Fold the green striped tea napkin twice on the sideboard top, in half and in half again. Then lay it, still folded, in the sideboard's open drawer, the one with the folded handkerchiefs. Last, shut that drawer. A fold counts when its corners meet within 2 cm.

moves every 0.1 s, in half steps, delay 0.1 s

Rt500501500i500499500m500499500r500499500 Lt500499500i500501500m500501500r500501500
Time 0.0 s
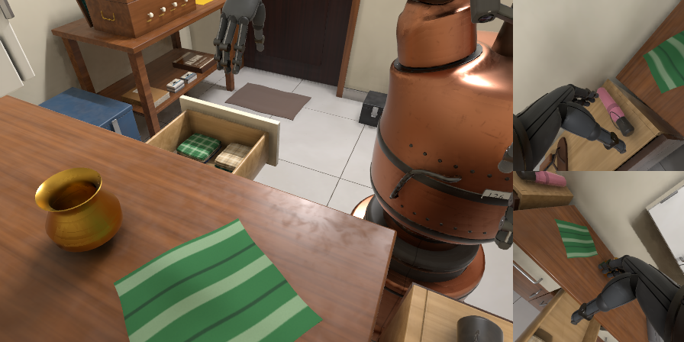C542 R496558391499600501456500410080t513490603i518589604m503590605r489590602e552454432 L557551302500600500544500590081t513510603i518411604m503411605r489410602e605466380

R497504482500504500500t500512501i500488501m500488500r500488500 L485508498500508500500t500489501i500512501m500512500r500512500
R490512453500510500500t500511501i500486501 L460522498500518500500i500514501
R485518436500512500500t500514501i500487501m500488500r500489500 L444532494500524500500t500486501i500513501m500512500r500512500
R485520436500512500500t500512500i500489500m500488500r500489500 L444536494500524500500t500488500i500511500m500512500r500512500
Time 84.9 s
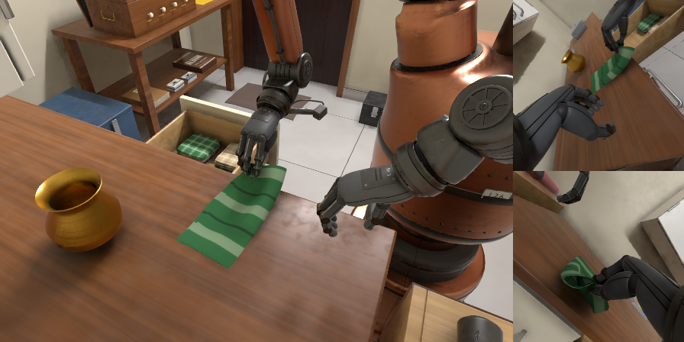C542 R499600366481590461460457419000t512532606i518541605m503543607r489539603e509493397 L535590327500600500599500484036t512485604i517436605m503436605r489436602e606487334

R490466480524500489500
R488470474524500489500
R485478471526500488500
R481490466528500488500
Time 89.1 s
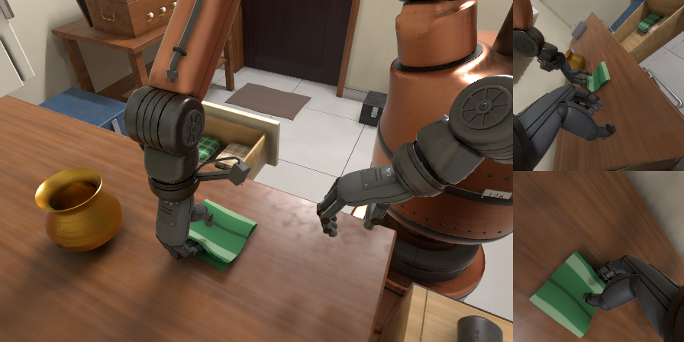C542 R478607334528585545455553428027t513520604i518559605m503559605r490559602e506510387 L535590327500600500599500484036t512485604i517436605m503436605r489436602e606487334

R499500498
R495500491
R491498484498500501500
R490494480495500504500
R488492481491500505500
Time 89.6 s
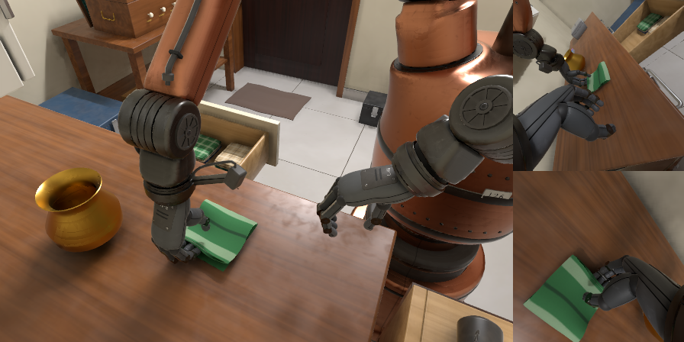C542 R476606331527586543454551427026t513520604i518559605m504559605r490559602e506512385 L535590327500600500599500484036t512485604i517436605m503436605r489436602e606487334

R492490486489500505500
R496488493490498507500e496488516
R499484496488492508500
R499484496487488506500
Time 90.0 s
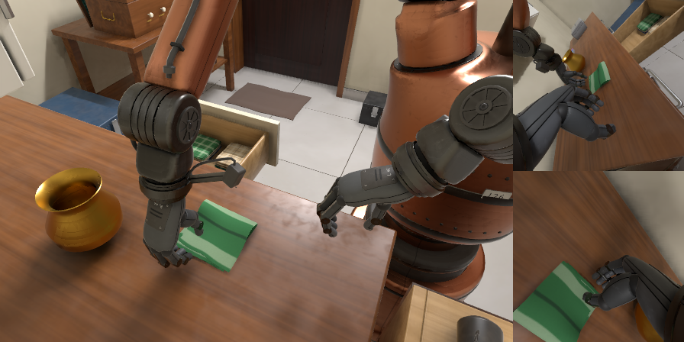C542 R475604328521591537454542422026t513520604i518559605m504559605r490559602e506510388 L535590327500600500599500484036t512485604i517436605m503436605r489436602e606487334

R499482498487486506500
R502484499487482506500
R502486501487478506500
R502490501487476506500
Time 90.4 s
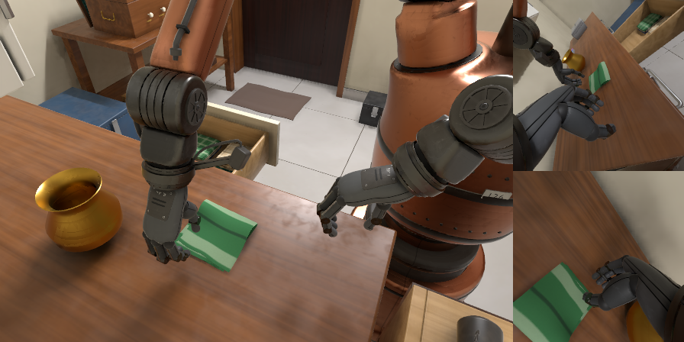C542 R475601328512595530464532413026t513520604i518559605m504559605r490559602e505506393 L535590327500600500599500484036t512485604i517436605m503436605r489436602e606487334

R503490503487474504500
R506492505489472503500
R506492505488470502500
R506492505490470501500
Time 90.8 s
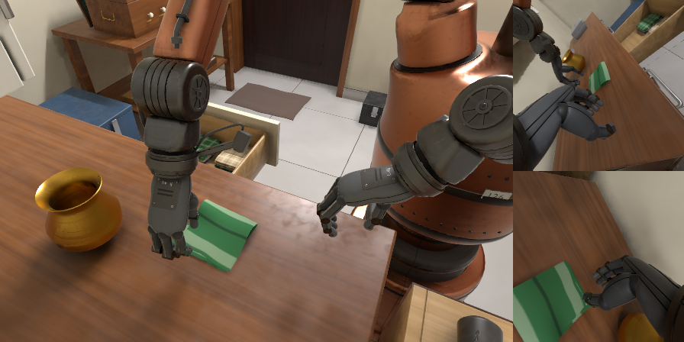C542 R475599328504597523483523404026t513520604i518559605m504559605r490559602e502507400 L535590327500600500599500484036t512485604i517436605m503436605r489436602e606487334

R506496507492470500500
R509496508491468498500
R508496506491468498500
R506496507491468498500
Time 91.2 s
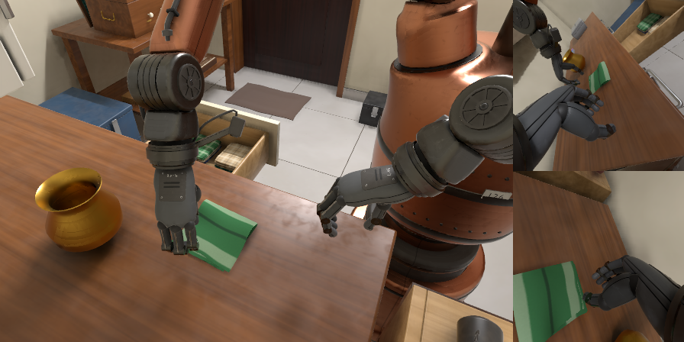C542 R477598330499599516507516402026t513520604i518559605m504559605r490559602e499512407 L535590327500600500599500484036t512485604i517436605m503436605r489436602e606487334

R506496507492468500500
R507498508494466500500
R506498507493466498500
R506500507493466498500
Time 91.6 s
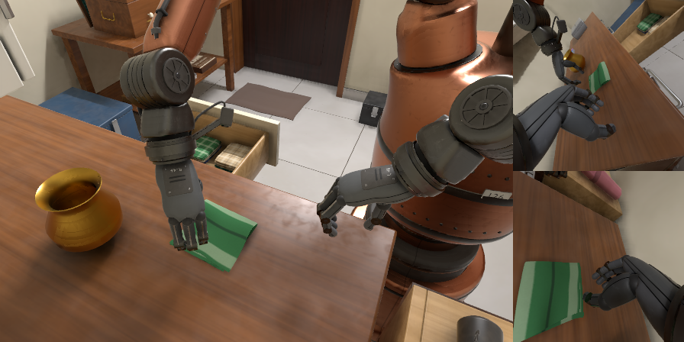C542 R478598331496599511529512405026t513520604i518559605m504559605r490559602e498516411 L535590327500600500599500484036t512485604i517436605m503436605r489436602e606487334

R506500507495466497500
R508500506495464497500
R508502506495464497500
R506502507495466497500
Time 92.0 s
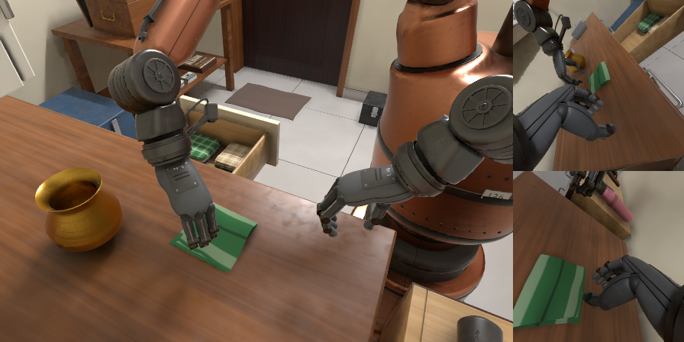C542 R479598332496600505556506417026t513520604i518559605m504559605r490559602e497524412 L535590327500600500599500484036t512485604i517436605m503436605r489436602e606487334

R506502507494466495500
R506502507496466495500
R506504507497466497500
R506504505497468497500
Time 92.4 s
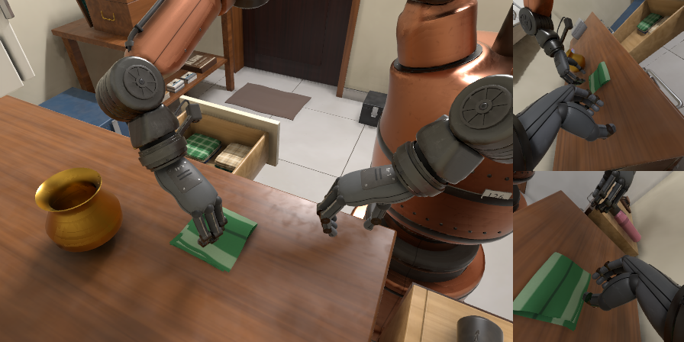C542 R480599333498600501574502432026t513520604i518559605m504559605r490559602e497529410 L535590327500600500599500484036t512485604i517436605m503436605r489436602e606487334

R506504505499474496500
R503502503499482498500
R502500501500490500500
hold
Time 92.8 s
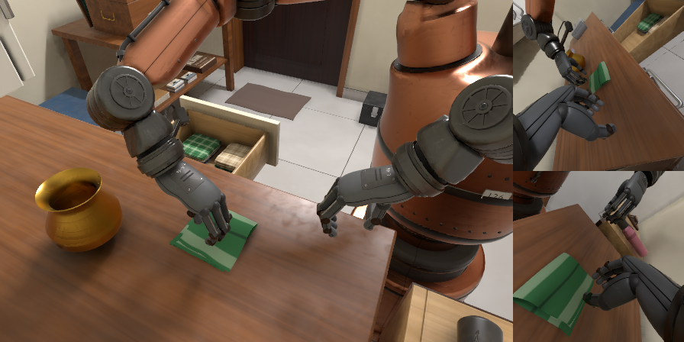C542 R481600334500600500585500447026t513520604i518559605m504559605r490559602e497532405 L535590327500600500599500484036t512485604i517436605m503436605r489436602e606487334

hold
R513504515499502498500t500494500i500506500m500507500r500507500e494506523
R524508530499500496500t500493500i500507500
R526514536
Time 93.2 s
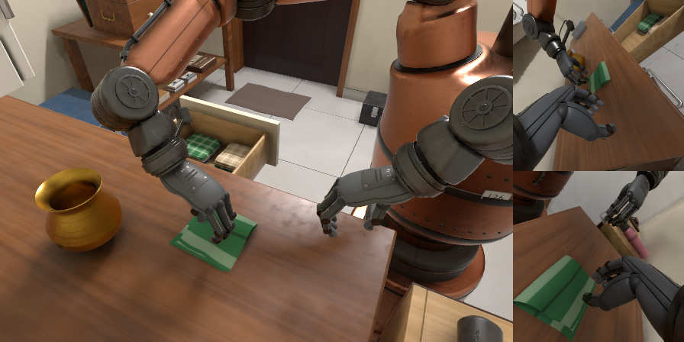C542 R484601337501600500585499447035t512516604i518563605m504563606r490564602e497533410 L535590327500600500599500484036t512485604i517436605m503436605r489436602e606487334

R522520533
R515524523
R503520510
R494518502
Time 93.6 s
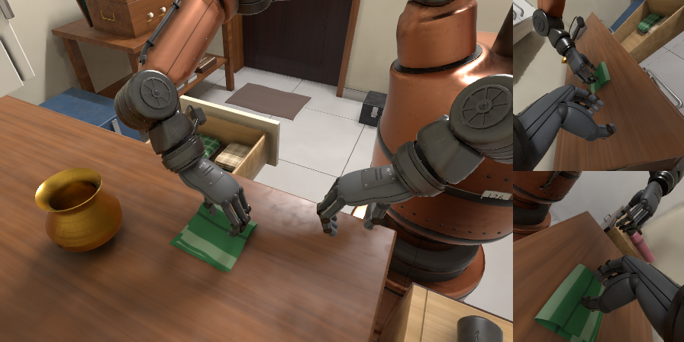C542 R487605342501600499585498447040t512513604i518566605m504565606r490566602e496533415 L535590327500600500599500484036t512485604i517436605m503436605r489436602e606487334

R491516498
R491514497
R491514497
R493514498
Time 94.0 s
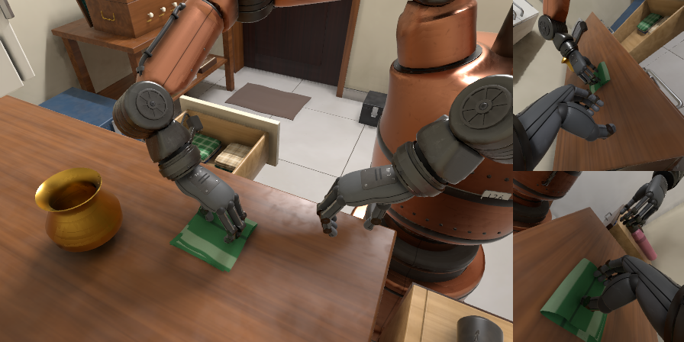C542 R485609342502600499585498447040t512513604i518566605m504565606r490566602e496536413 L535590327500600500599500484036t512485604i517436605m503436605r489436602e606487334

R498512499
R498506501
hold
hold
R504504507500514500500t499499501
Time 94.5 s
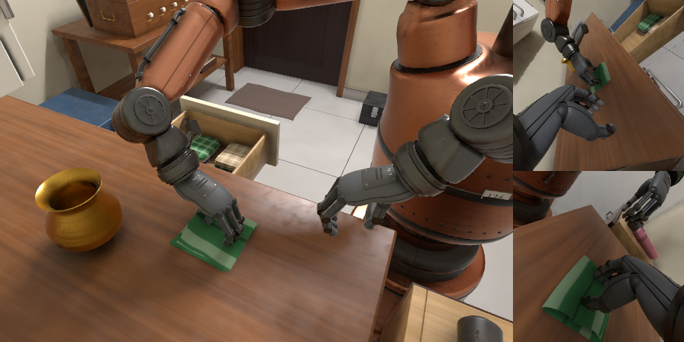C542 R484610341501600500585499447039t513513604i518566605m504565606r490566602e497537412 L535590327500600500599500484036t512485604i517436605m503436605r489436602e606487334

R508504512500526500500
R512504517499532498500
R512506517499536498500
R512506519499536498500t504500501
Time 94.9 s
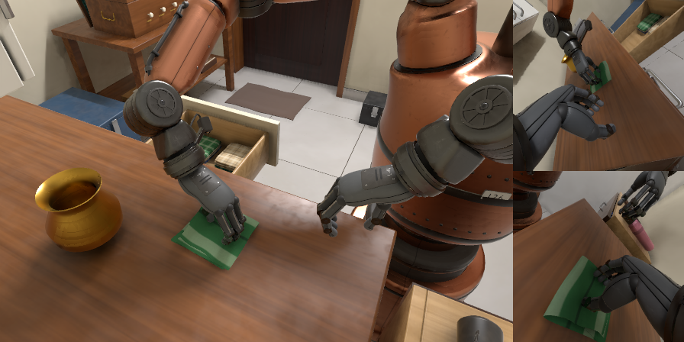C542 R486610344501600499573499432040t509513605i518566605m504565606r490566602e496533421 L535590327500600500599500484036t512485604i517436605m503436605r489436602e606487334

R512506519499536498500t505500500e502486549
R512506519499538498500t506500500
R512506519499538498500
R513506521499538498500t506499500
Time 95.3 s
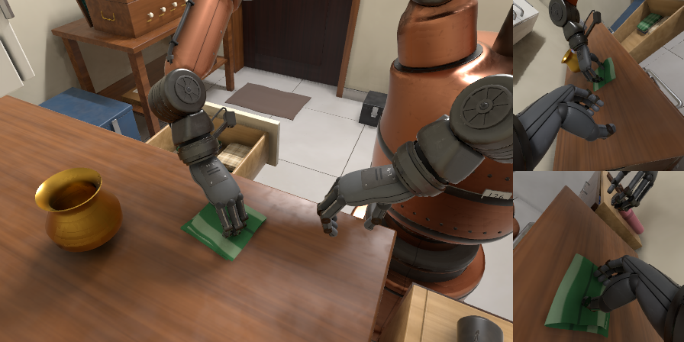C542 R488610347500600499552499414039t510514604i518566605m504565605r490566602e497527430 L535590327500600500599500484036t512485604i517436605m503436605r489436602e606487334

R513506521499538498500
R512506519499538498500
R513506517499536498500t504498501
R514508519499536498500t504497501
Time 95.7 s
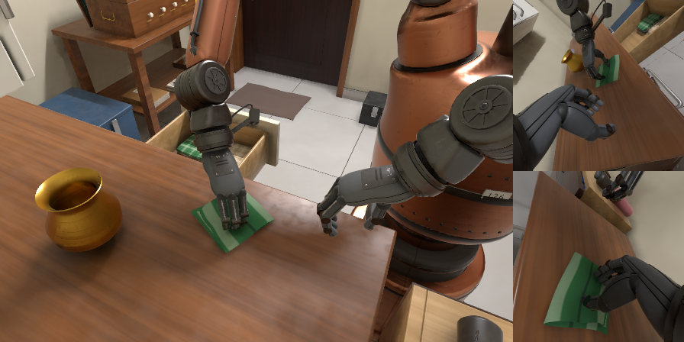C542 R490610350500600498526499403038t513515604i518566605m504566605r490566602e498517433 L535590327500600500599500484036t512485604i517436605m503436605r489436602e606487334

R514508519499538498500
R515508521501538498500t504496501
R515508521499536498500
R513508521499538498500t504495501
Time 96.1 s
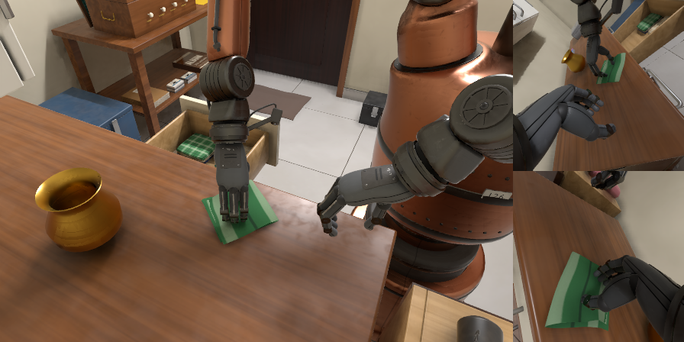C542 R493610353500600499499499400038t513515604i518566605m504566605r490566602e501504426 L535590327500600500599500484036t512485604i517436605m503436605r489436602e606487334

R513508521499538498500
R512508519500538500500t503494500
R513508521500538500500
R513508521500536500500t502494500
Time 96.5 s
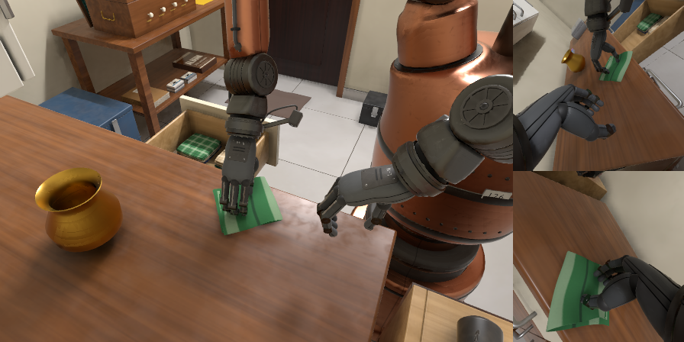C542 R495610357499600498471498404038t514514605i518566605m504565605r490566602e504495416 L535590327500600500599500484036t512485604i517436605m503436605r489436602e606487334

R513508521500536500500t502494501
R510508518500530500500
R508508514500522500500t501493501
R507508508500512500500
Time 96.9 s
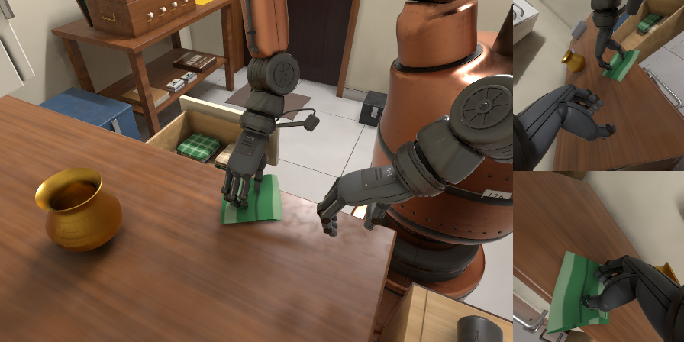C542 R497610360498600498450498413038t514514605i518566605m504565605r490566602e506493411 L535590327500600500599500484036t512485604i517436605m503436605r489436602e606487334

hold
R504508505499502498500
Rt500493500
hold
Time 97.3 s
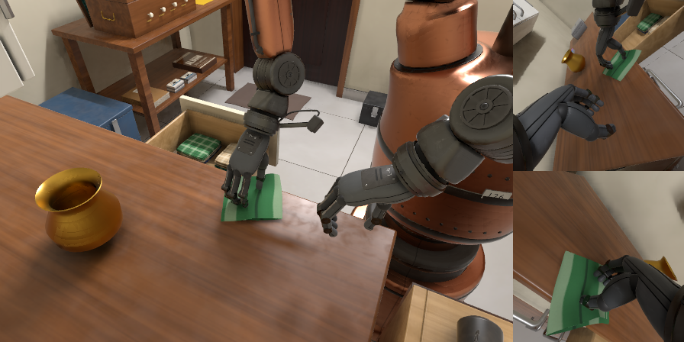C542 R497610360499600499447498415039t514513605i518566605m504565605r490566602e506493411 L535590327500600500599500484036t512485604i517436605m503436605r489436602e606487334

R503508503500500500500
R503508503504500499500
R503508503507502496500t499495500
R499508504505510496500
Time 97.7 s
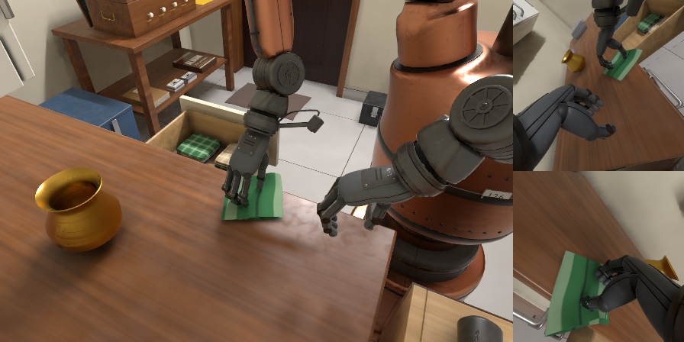C542 R497610360500600501446501416041t513511605i518566605m504565605r490566602e506492409 L535590327500600500599500484036t512485604i517436605m503436605r489436602e606487334

R498506509501520498500m499501500
R498506513500528500500t500499500i500499500r500497500
R495506512500534500500t500506500i500497500m500499500r500494500
R495506512502534499500t501512499i500494500m500498500
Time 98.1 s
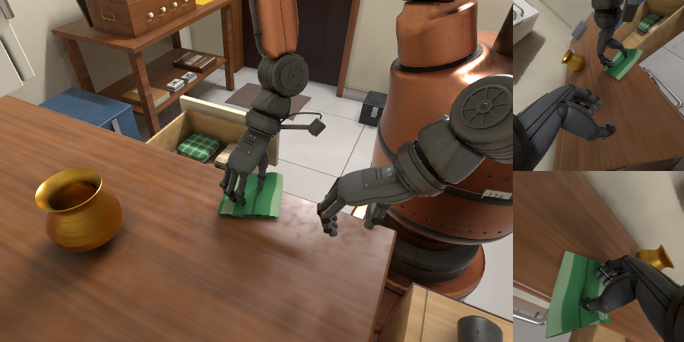C542 R497610362501600501434501425042t513510605i518565605m503565605r490565602e507492407 L535590327500600500599500484036t512485604i517436605m503436605r489436602e606487334

R495506512502534499500t501515498i500493499m500497500
R497506511500532500500t501511498m500496500r500497500
R497506509500524500500t500505499m500497500r500496500
R498506507502514499500t500500501i500498500m500498500r500496500
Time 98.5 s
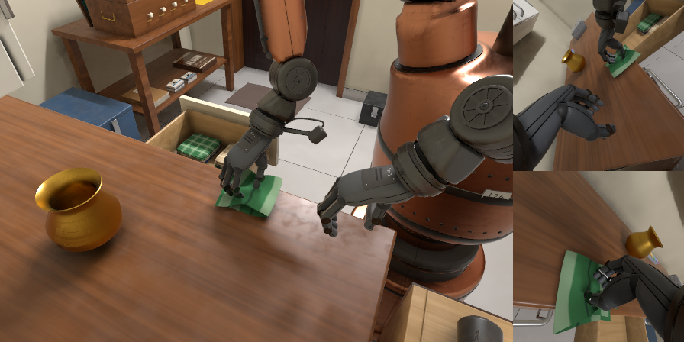C542 R495610363501600501417501444024t513523603i518559604m504560604r490558602e508492403 L535590327500600500599500484036t512485604i517436605m503436605r489436602e606487334

Rt500498501m500499501r500497500
Rt500498501r500497500
Rm500499501
Rr500498500
Ri500500501
R503504503t500496501i500502501m500501501r500503500
Rt500493501i500506501m500505501r500509500
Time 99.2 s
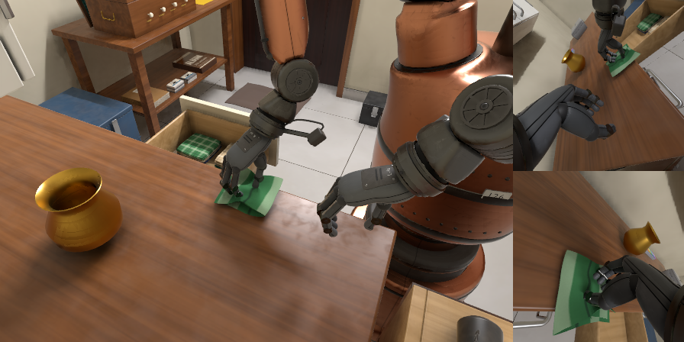C542 R495610363501600501416501446024t513521604i518558605m504559605r490554602e508491402 L535590327500600500599500484036t512485604i517436605m503436605r489436602e606487334

Rt500491500i500509500m500508500r500513500
R501504504t500491500i500509500m499508500
R501504502499500498500t500492500i500508500m499507500
Rt500493500i500507500m499506501
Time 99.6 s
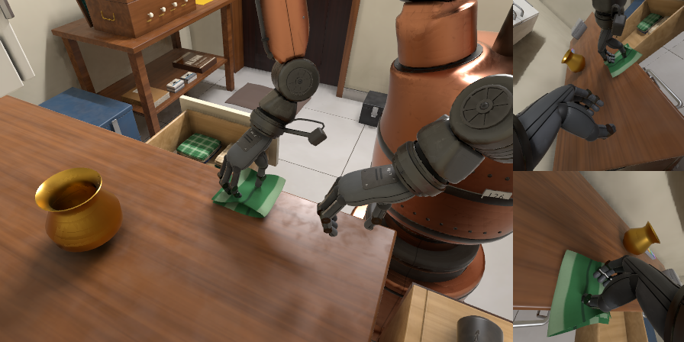C542 R496610364501600501416502446038t513514604i518564605m504565605r490566602e508491403 L535590327500600500599500484036t512485604i517436605m503436605r489436602e606487334

hold
Rt500496500r500501500
Ri500503500m500504501
hold
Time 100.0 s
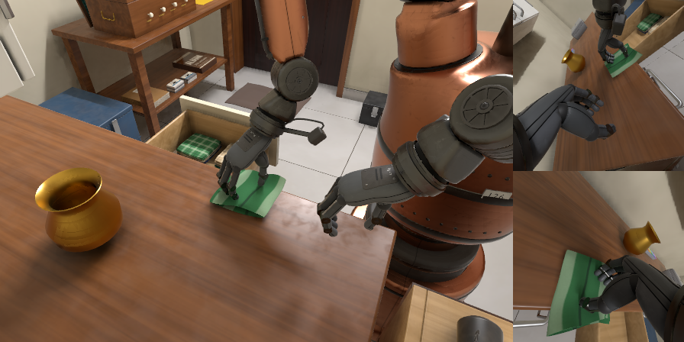C542 R496610364501600501416502446046t513509604i517569605m503567605r490568602e508491403 L535590327500600500599500484036t512485604i517436605m503436605r489436602e606487334

Rt500499500i500502500m500504501
Rt500503500i500499500m500501501r500495500
R501494502t500509499i500495500m500499500
R501482504500496500500t501515499i500492500m500497500
R504474505497490503500t500499500i500499500m500501500r500503500
R502474506493486506500m500501500
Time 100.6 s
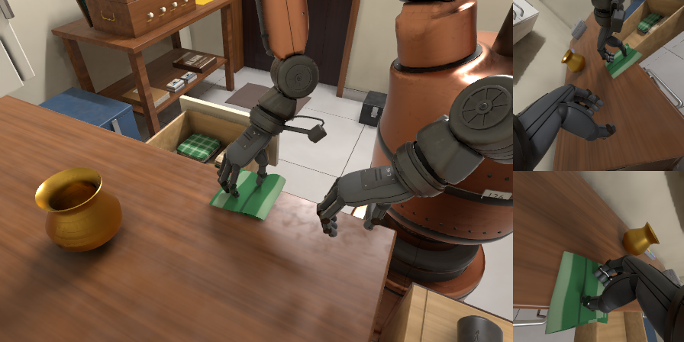C542 R496608364501600501417502445036t513517604i517565605m503566605r490563602e509490404 L535590327500600500599500484036t512485604i517436605m503436605r489436602e606487334

R502478508492484509500
R501482510493482511500t500497500
R502488512490480509500
R502490512490478509500
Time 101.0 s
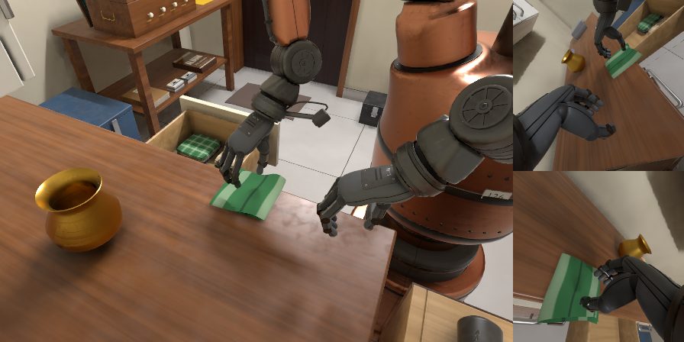C542 R496603366495600496424494435042t513512604i517566605m503567605r490567602e510487409 L535590327500600500599500484036t512485604i517436605m503436605r489436602e606487334

R503494511490482509500
R503496510490484507500
R500498506493490504500
hold
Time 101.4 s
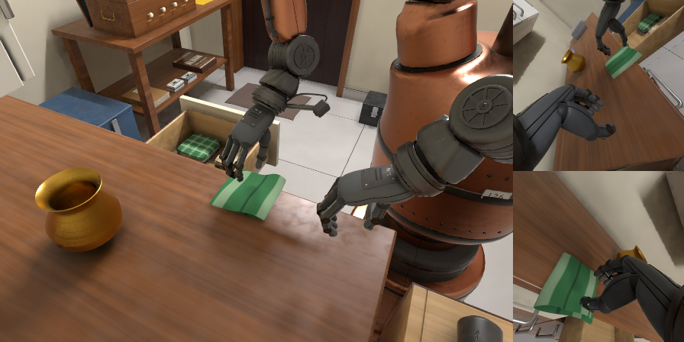C542 R496602368489599487436483425042t513512604i517567605m503567605r490567602e508488417 L535590327500600500599500484036t512485604i517436605m503436605r489436602e606487334

hold
R502500508493496506500t500496500i500504500m500503500r500504500
R503502516487490512500m500504500
R503506522483486513500
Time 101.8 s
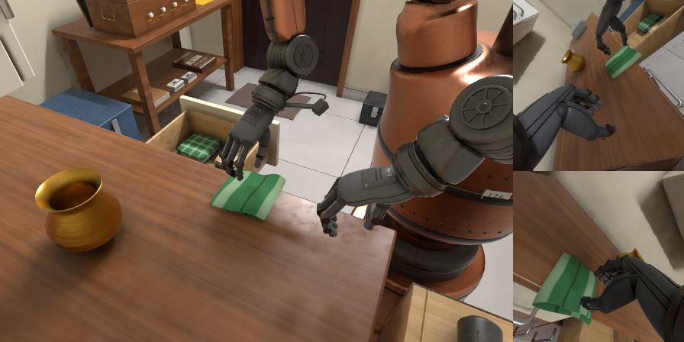C542 R496602368487598484438480424043t513511604i517567605m503567605r490568602e507489418 L535590327500600500599500484036t512485604i517436605m503436605r489436602e606487334

R503508524479484513500
R503508522477484513500
R502512520477484513500
R501520518479486513500
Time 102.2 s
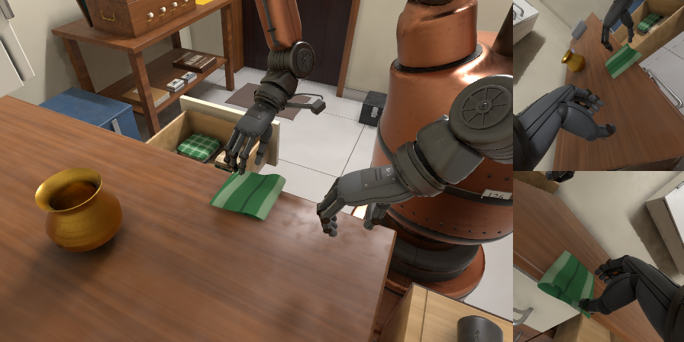C542 R496604373479592466452460422050t513508604i517570605m503571605r490571602e502501429 L535590327500600500599500484036t512485604i517436605m503436605r489436602e606487334

R501526516480488510500
R501532510486490508500
R501534502489492505500
R497526490
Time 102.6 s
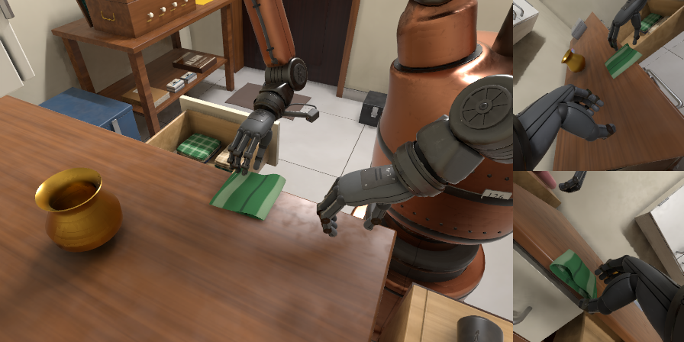C542 R497610376476585453462447424050t513508604i517570605m503571605r490571602e499513433 L535590327500600500599500484036t512485604i517436605m503436605r489436602e606487334

R493514483
R489504478
R489498476
R493490485
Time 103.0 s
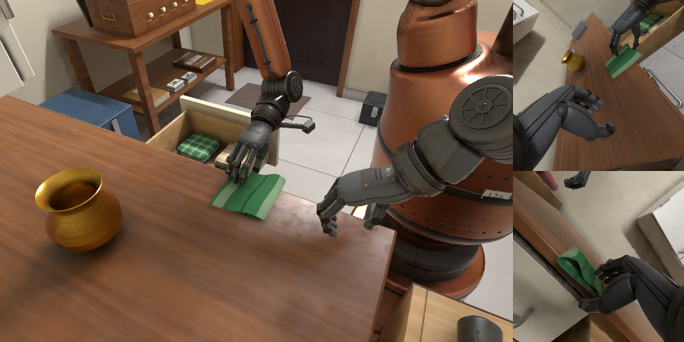C542 R495613372476584451463446425050t513508604i517570605m503571605r490571602e498515431 L535590327500600500599500484036t512485604i517436605m503436605r489436602e606487334

R498482494
R499478498
R500480500
R500480500
